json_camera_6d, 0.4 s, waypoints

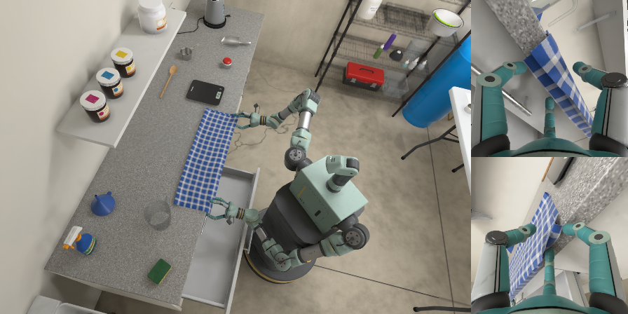R 5 -239 1798, -99 -9 14, 7 52 85, 50, tips 0 -33 147, 29 16 147, -28 17 147. L -134 254 1546, -95 -31 -8, 22 -47 -85, 83, tips 0 50 146, 43 -25 147, -43 -24 147. Camera 2348, 10 -50 -86
{"right": {"position": [0.005, -0.239, 1.798], "rotation": [0.153, -0.847, 0.509, 0.071, 0.523, 0.850], "gripper": 0.050, "thumb": [0.000, -0.033, 0.147], "index": [0.029, 0.016, 0.147], "middle": [-0.028, 0.017, 0.147]}, "left": {"position": [-0.134, 0.254, 1.546], "rotation": [-0.225, 0.829, -0.512, 0.224, -0.468, -0.855], "gripper": 0.083, "thumb": [0.000, 0.050, 0.146], "index": [0.043, -0.025, 0.147], "middle": [-0.043, -0.024, 0.147]}}

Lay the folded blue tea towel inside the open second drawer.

{"right": {"position": [0.005, -0.240, 1.798], "rotation": [0.152, -0.848, 0.508, 0.069, 0.522, 0.850], "gripper": 0.050, "thumb": [0.000, -0.033, 0.147], "index": [0.029, 0.016, 0.147], "middle": [-0.028, 0.017, 0.146]}, "left": {"position": [-0.137, 0.250, 1.541], "rotation": [-0.226, 0.828, -0.513, 0.223, -0.468, -0.855], "gripper": 0.084, "thumb": [0.000, 0.050, 0.146], "index": [0.043, -0.025, 0.147], "middle": [-0.043, -0.025, 0.147]}}
